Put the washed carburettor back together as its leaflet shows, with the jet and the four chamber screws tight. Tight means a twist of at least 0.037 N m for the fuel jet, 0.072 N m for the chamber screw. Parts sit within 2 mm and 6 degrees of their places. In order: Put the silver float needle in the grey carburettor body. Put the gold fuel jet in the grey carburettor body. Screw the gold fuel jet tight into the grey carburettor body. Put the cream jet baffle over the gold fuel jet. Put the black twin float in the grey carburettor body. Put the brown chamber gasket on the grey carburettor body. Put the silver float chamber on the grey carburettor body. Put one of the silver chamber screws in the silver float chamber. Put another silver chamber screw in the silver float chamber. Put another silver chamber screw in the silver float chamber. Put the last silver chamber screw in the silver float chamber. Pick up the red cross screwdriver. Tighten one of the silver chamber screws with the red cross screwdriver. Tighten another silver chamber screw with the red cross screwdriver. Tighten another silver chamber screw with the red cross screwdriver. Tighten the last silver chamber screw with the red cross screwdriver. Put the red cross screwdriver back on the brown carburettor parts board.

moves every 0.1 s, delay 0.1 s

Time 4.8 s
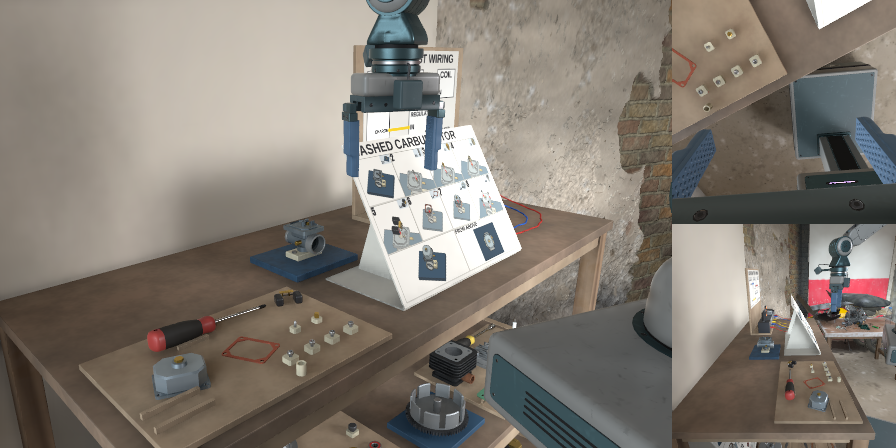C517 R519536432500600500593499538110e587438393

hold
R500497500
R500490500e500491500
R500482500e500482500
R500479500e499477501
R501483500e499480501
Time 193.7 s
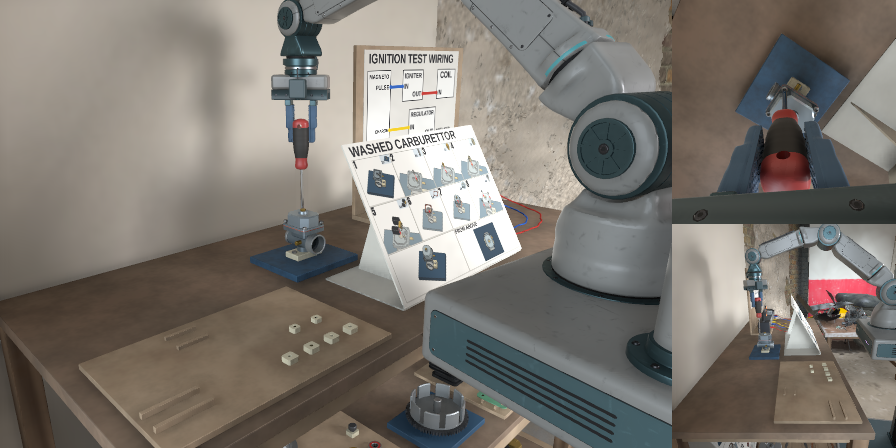C517 R482539523500600499598500478031e543462463

R504504496500560500500
R503504496500560500500
R502504496500560500500
R501504495500560500500
R500500496500548500500
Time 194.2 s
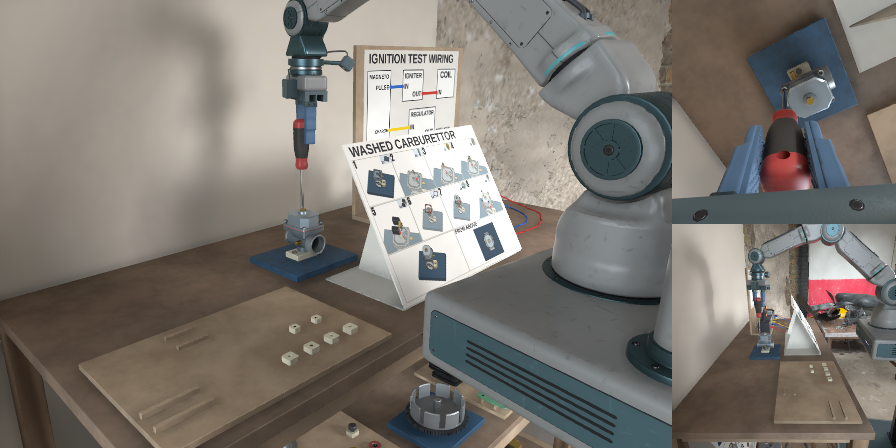C517 R484539521499600500531500405031e540458457

R500493499500526500500
R499490502500495500500
R500492503500465500500
R499498504500445500500
R497501505500438500500
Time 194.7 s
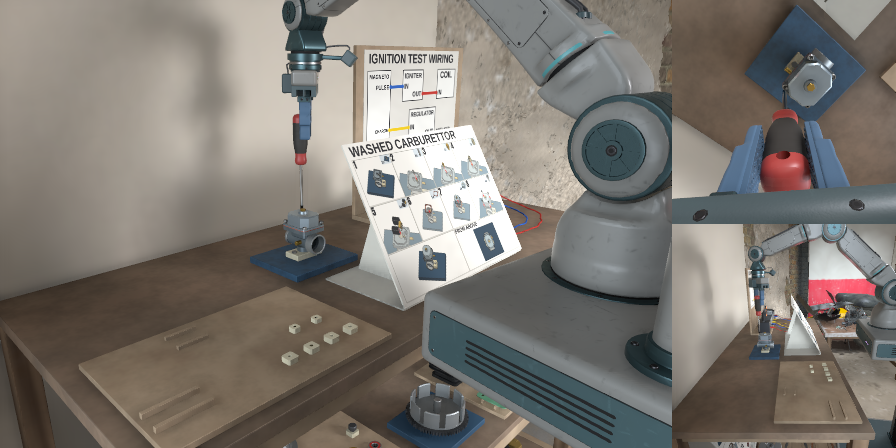C517 R484537520499600500520500402031e540457456

R497501504500438500500
R497500503500438500500e508508515
R496499503500438500500
R495499503500438500500
R495500500500438499500
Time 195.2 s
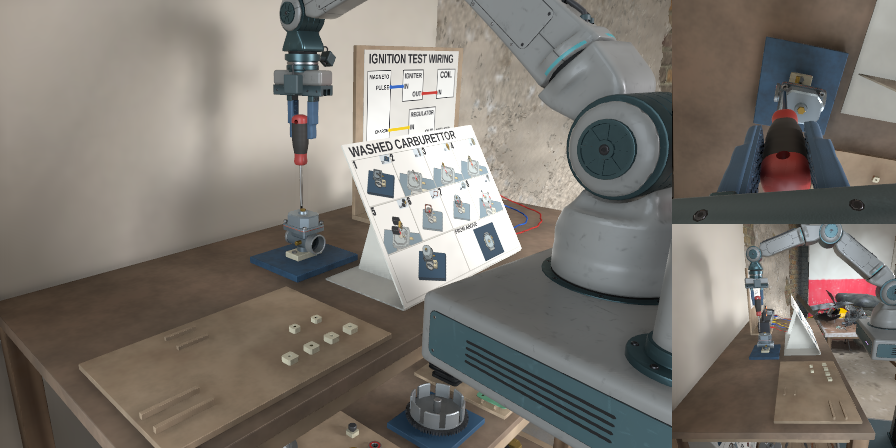C517 R482537523499600499592500462031e543460462

R495500499500438500500
R496499498500437500500
R496499498500437500500
R496499496500438500500e507505509
R496500494500438500500e508504509
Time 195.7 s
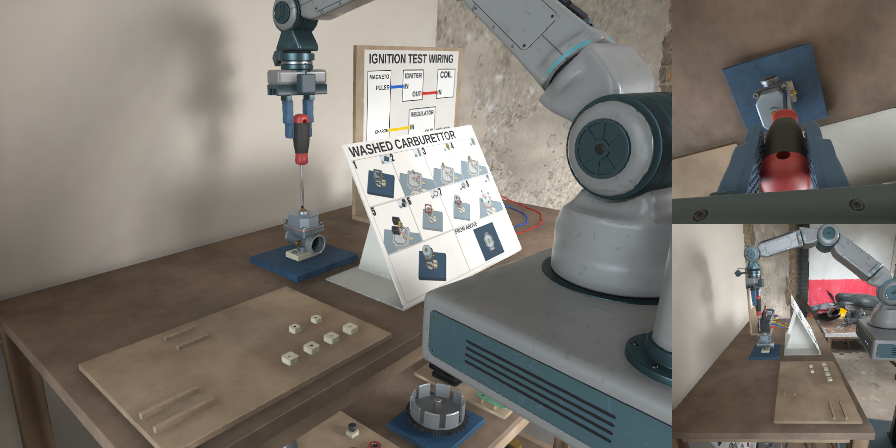C517 R480537523501600500576500565031e545463466

R498501494500438500500e509502507
R499501493500437500500e509501506
R500500493500437500500e510501506
R502500494500438500500e511501506
R503500496500438500500e512502507
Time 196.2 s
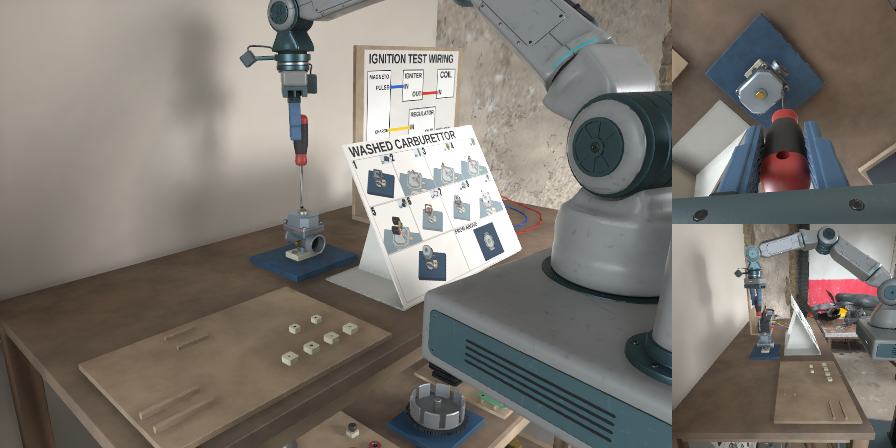C517 R478537520501600501477499597031e549464469

R504500497500438500500e513503508
R504500498500438500500e513505509
R505501499500438500500e514506510
R504503500500450500500
R502507500500473500500
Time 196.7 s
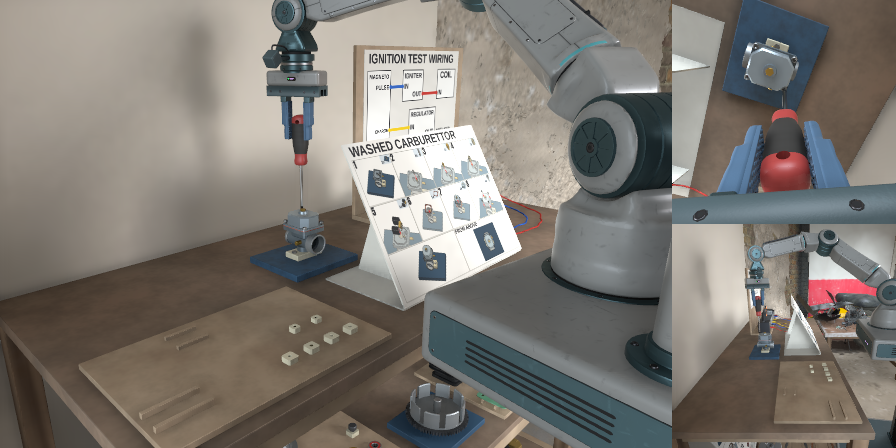C517 R480537518499600501401499515031e557467475

R500509500
hold
hold
R498504501500525500500
R496505502500549500500
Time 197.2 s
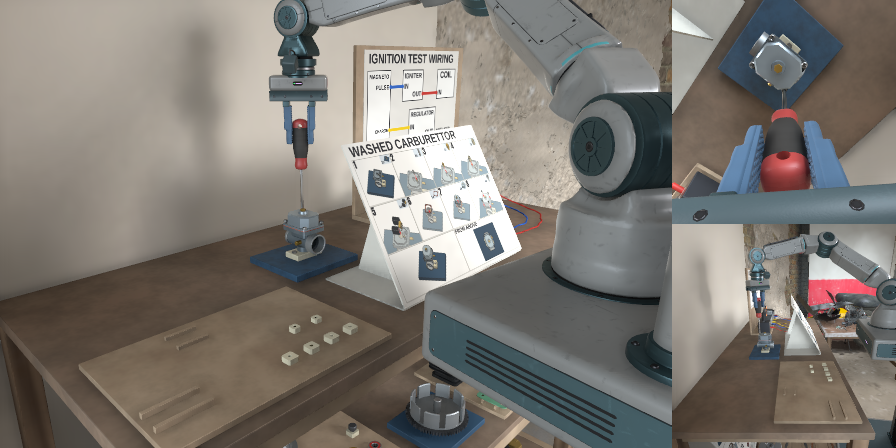C517 R480539518500600501400500501031e557468475

R495506502500562500500
R495506503500563500500
R496506504500564500500e488500495
R497506505500564500500
R499506506500564501500
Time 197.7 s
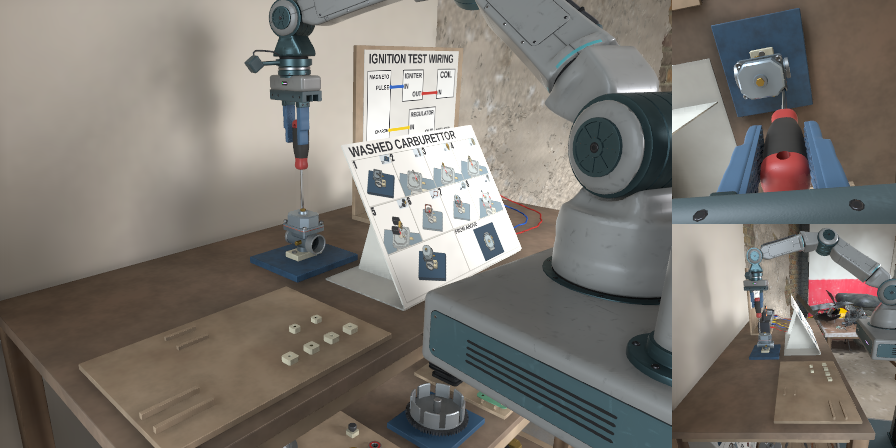C517 R479539519501600502444499583031e551466471

R500506506500564501500
R501506506500563500500
R502506505500563500500
R503506505500564500500
R504506504500564500500
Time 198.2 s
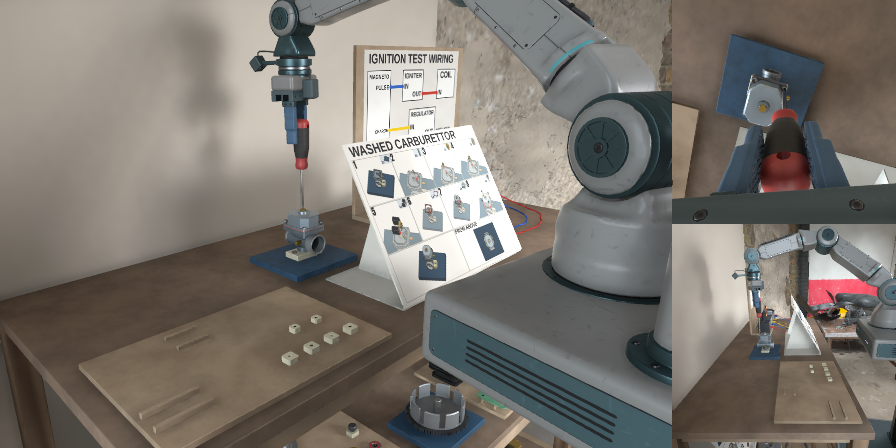C517 R479539522501600500557499582031e545464467

R505505503500564500500e496496494
R505505502500564500500
R505505500500563500500
R504505499500563500500
R504505498500564499500
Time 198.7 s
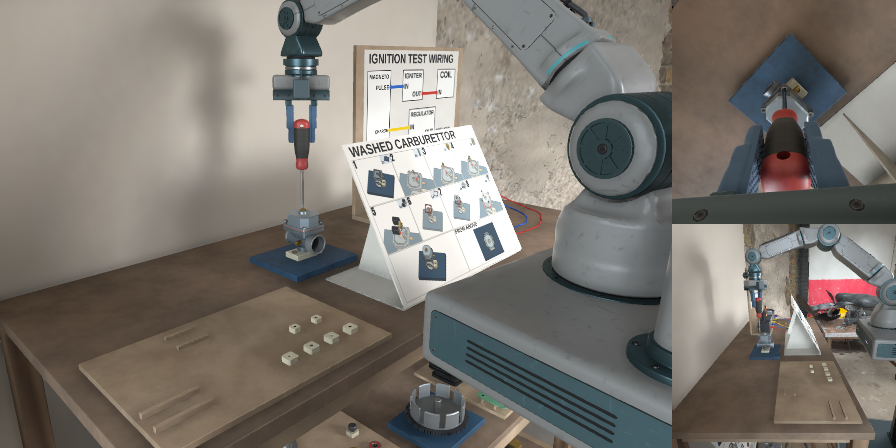C517 R482539523500600499600500497031e544462464

R503506497500564500500
R503505496500564500500
R502505496500564500500
R501505496500564500500e492496489
R500504496500559500500
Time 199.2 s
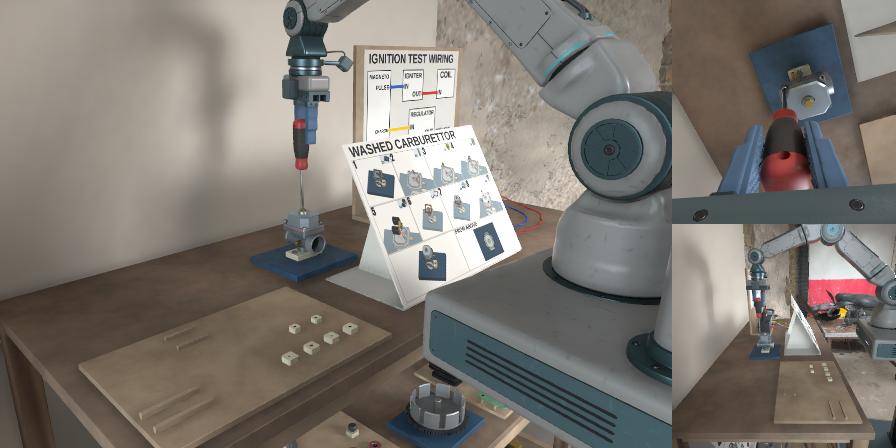C517 R484539521499600500543500410031e540458457

R500499498500539500500
R500494500500513500500
R499492503500480500500
R500494504500454500500
R499498506500441500500
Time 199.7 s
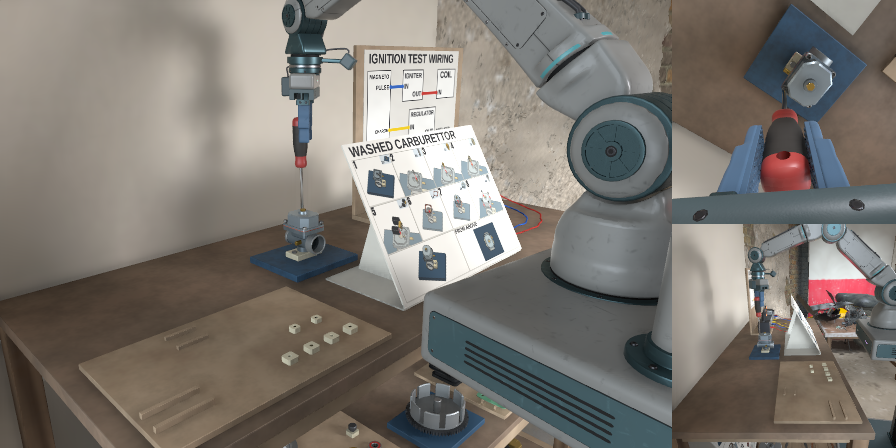C517 R484538520499600500500500400031e538457454

R498500506500438500500
R497499504500438500500
R496500503500438500500
R494500502500438500500
R494501501500437500500e506508513
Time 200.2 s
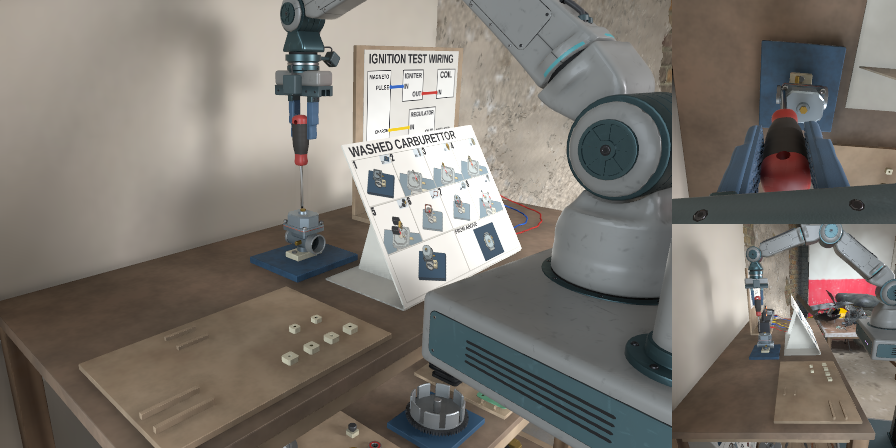C517 R483537523500600499588500452031e542460461

R494500500500437500500e507508512
R495499499500438500500
R495500497500438500500
R495500497500438500500
R497500496500437500500
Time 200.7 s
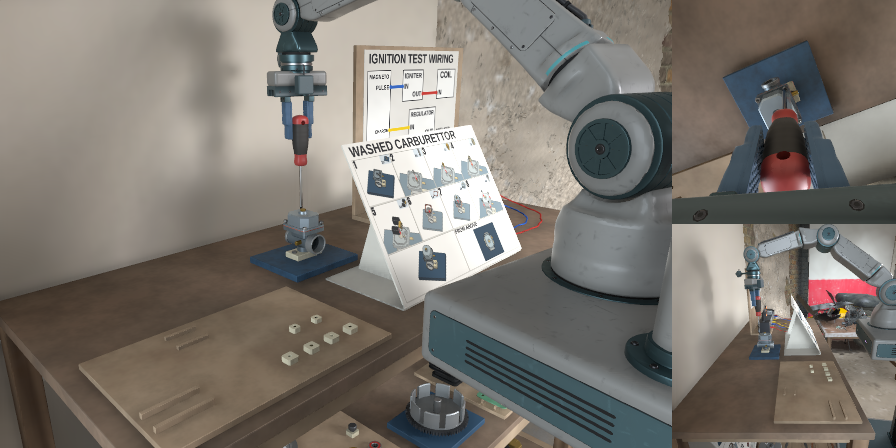C517 R479537523501600500576500565031e545464467

R498500495500438500500
R499500494500438500500
R500500494500438500500e511502508
R501500495500437500500e512502508
R503500496500437500500e513502508
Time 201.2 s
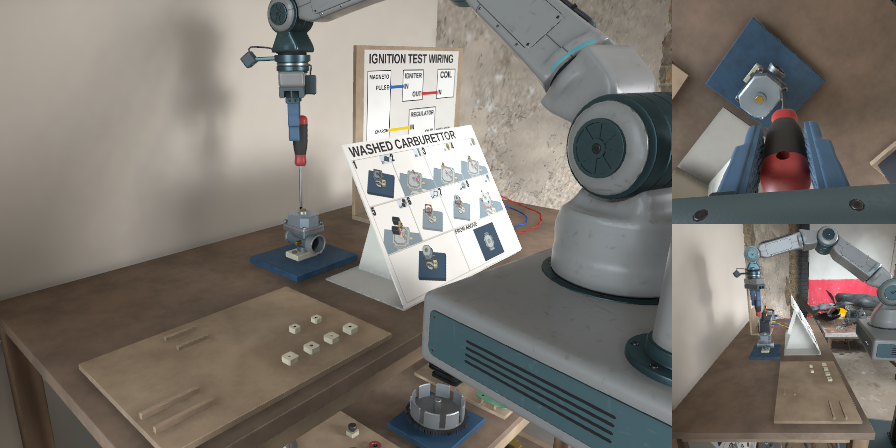C517 R478537520501600501488500599031e548465469

R504500496501438500500e513501507
R505501496501438500500e515502508
R505501497500438500500
R505501498500441500500
R503505498500462500500
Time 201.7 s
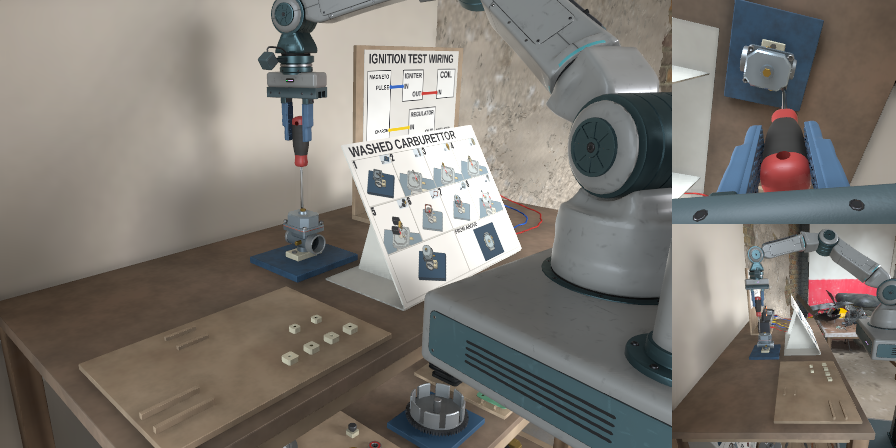C517 R480538518500600501403499525031e556467474

R502509498500484500500
hold
R500504500
hold
hold
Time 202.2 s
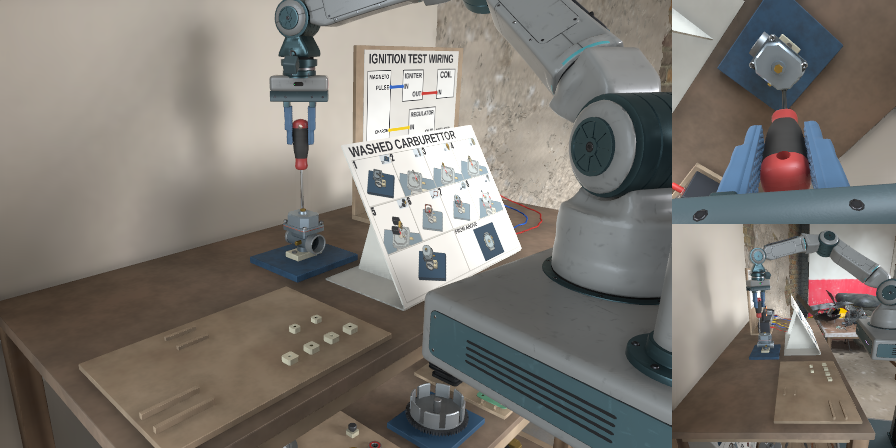C517 R481539518499600502400499501031e557467475

hold
R498506501500525500500
R496507502499549500500
R495508503499562500500
R495508504499563500500e486500494
